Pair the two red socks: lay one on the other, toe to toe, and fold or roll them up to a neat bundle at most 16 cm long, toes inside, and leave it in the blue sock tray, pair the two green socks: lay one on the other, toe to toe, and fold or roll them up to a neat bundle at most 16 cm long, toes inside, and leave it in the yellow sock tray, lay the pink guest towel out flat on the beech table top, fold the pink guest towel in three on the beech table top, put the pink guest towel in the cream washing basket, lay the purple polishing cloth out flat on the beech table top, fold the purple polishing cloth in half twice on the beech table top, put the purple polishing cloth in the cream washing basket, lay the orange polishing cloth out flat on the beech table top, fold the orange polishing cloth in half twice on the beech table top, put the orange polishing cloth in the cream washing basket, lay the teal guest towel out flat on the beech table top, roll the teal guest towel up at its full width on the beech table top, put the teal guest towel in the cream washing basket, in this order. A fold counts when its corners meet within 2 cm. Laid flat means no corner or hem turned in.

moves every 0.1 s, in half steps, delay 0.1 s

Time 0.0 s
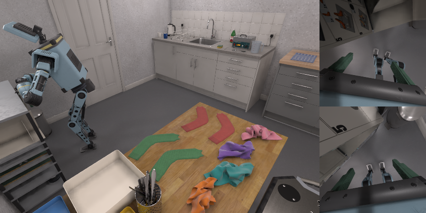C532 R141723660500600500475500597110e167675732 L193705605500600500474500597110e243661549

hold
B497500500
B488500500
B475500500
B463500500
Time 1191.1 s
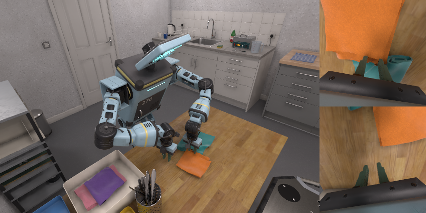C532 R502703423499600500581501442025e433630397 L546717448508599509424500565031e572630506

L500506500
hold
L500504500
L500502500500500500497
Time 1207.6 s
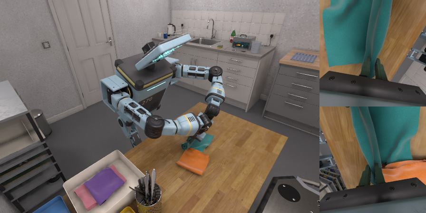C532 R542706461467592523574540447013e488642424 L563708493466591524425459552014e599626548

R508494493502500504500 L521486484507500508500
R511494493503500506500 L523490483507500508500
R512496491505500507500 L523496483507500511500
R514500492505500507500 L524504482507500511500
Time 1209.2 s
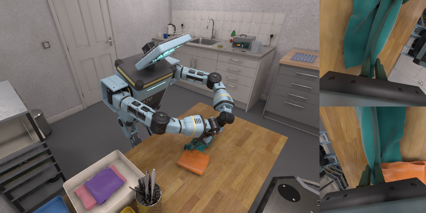C532 R548706457461588528571548449013e495643433 L573709485452580534434441546014e594633537

R522514485502500504500 L524520482508500509500e477524456
R523516483 L527522481508500509500
R517512487 L520516486507500508500
hold
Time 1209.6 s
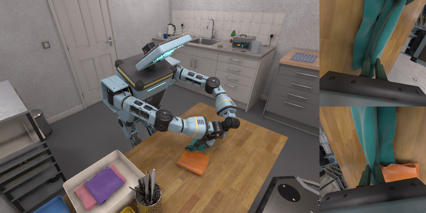C532 R552709454459586529570551450013e499644440 L578713482446575539439434543014e590639529

hold
L500500500
hold
R502502497 L504502498
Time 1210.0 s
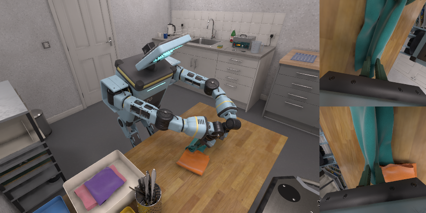C532 R553709453459587529570550450013e501644442 L578713481445574539439433542014e588640527

R508504493498500499500 L510506494501500503500
R514508492498500496500 L514510492502500504500
R515512490496500495500 L514514492504500505500
R513512489 L512516491
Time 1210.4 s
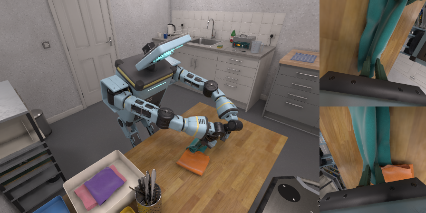C532 R555710452461588528571548449013e502644445 L581714480444572540441431542014e586642524

R511510493497500498500 L512516491
R507506495497500498506 L510512494
hold
hold
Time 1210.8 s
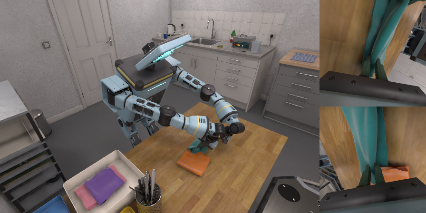C532 R557712451462589526572546448012e505645451 L583717479443571540442430541014e580647518

hold
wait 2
R504500498497500494514 L504502498493500492514
R505500496493500489509 L505502499488500484507
R503500495491500488500 L505500499483500477500
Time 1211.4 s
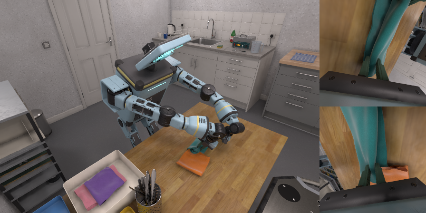C532 R557712451464590526573545448022e503645448 L583717478445573540440432542025e581646519

R503502499490500485504e477486452 L504500498483500474505e542452547
R505500499488500484500 L505498496480500475505
R504500498490500485510 L505500496480500475500
R504502498490500485500 L505502496481500473504
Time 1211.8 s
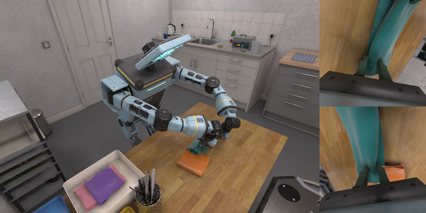C532 R558712450473595518577532445026e498642437 L584717478459586530429450550026e590637529

R505500496490500485504 L505500496481500473509
R505500496490500485500 L505498496482500476500
R505500496490500485500 L505498499484500479500e513470521
L503498499491500488500
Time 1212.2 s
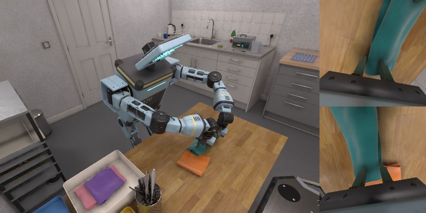C532 R559712449484598511580519443035e494640431 L585717477477596517422472555035e595630537

L501498498496500495500
L501500498
R500500500500500500500
hold
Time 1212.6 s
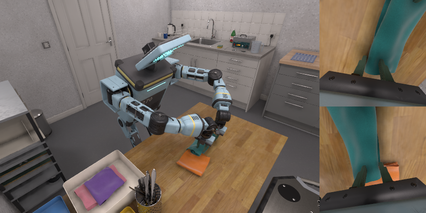C532 R559712449488599508580515442035e493640429 L586717477483598512420479556035e596627538

hold
R501492498496500495505 L502494501497500494505
R501484498493500492500 L502486501492500486500
R497478501493500489500 L497478501488500484500
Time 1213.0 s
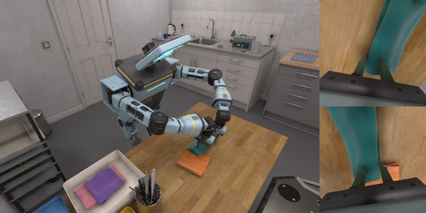C532 R559712449489599507581513442040e492639428 L586716477484598512420480556040e596627539

R493478505493500489500e484474475 L491476504487500486500
R482480511493500489500 L482476511490500485500
R473484519493500492504 L474478517490500485503
R471488522495500493500 L467482520491500488500
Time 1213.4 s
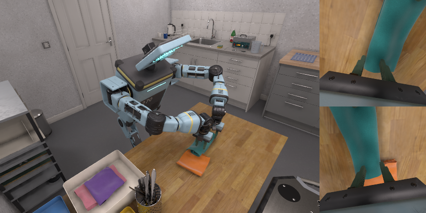C532 R557707450497600501581503442040e489635423 L584712478496600503418494557040e598621543

R471492522497500494500 L467490525493500492500e503478515
R480496514498500496500 L479496516
hold
L500502500
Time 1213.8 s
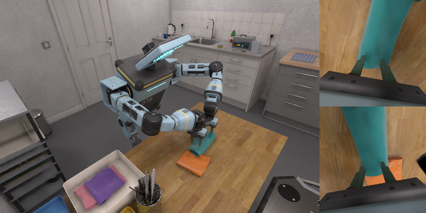C532 R552705454502600498581497442044e485632419 L578709482503600498418503558043e598616546

hold
hold
hold
R507520511500510500504 L499514502500512500505
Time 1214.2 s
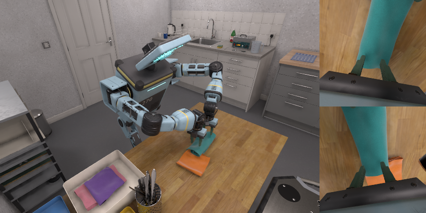C532 R552705454502600498581497442044e485632419 L578709482502600498418503558043e598616546

R513538521498520499500 L498528503499522497500
R509542517490516490500 L498536503493516489500
R501534505482508478500 L498532503483506481500
R496528502480502475500 L496528502480502479500e504520509
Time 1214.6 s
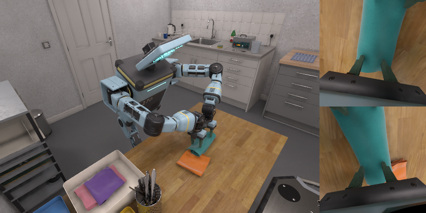C532 R553712457507600493575490434048e487636422 L578715482508600494425510565048e598619546

R496524502481500477496 L497522501481500480496
R500516500486498485500e501498503 L500516500487500486500
R500510500493498492496 L500510500493500492496
R500506500498500496500
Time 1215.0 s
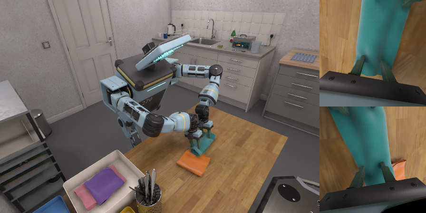C532 R553716457521596481572472437041e487637421 L577718482520596483428526564040e599622547

hold
hold
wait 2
R500502500500500500504
hold
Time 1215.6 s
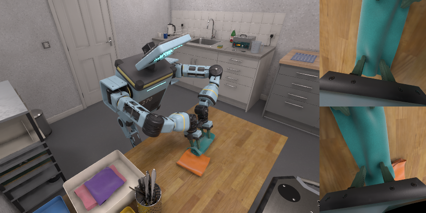C532 R553717457522596481572471437041e487637421 L577719482521596482428527564040e599623547

hold
R500500500500500500496
hold
R501502498498500499496 L502504501498500499496
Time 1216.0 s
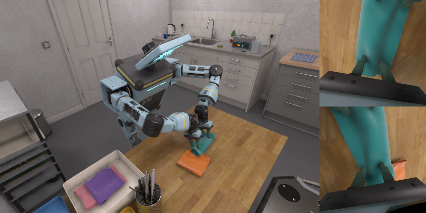C532 R553717458522596481571471436041e487637421 L577719482521596482428527564040e599623547

R502502497 L503504499
R504502498498500496496 L504504498497500498496
R505502496494500494500 L504504498496500495500e502516508
R505502496492500493496 L504502498495500493496
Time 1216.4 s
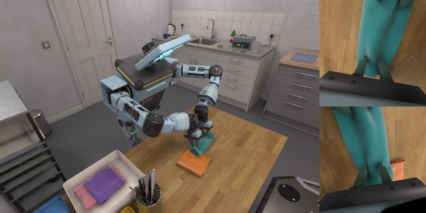C532 R553717457524595479571469437033e487637421 L578719482522596480428530563033e599623547

R505500496494500494500 L506502497496498495500
R505500496498500496496 L507502495496500495496
R506500494 L507502495496500495500
R506500494500500500496 L505502496498500496496
